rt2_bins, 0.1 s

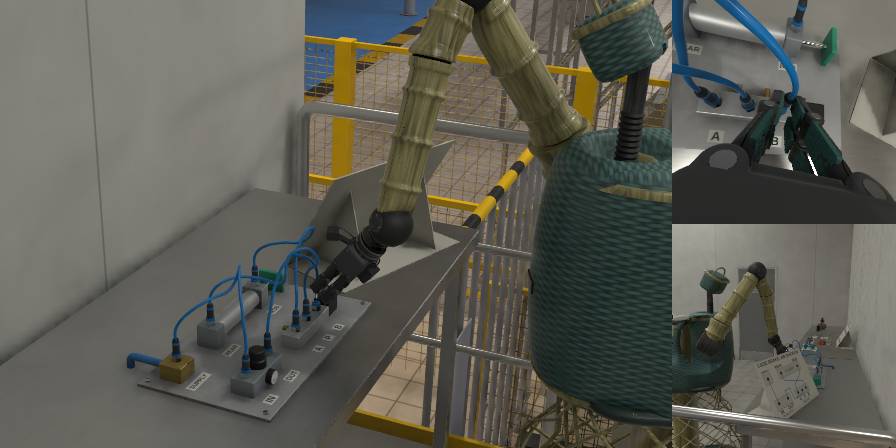R 606 -84 92, 55 -30 -78, -48 -88 -1, 13. Base. Camera 526 1764 1036, 3 -92 -40, -100 -5 3

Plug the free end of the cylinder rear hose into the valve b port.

0 128 128 126 128 128 128 255 128 128 128
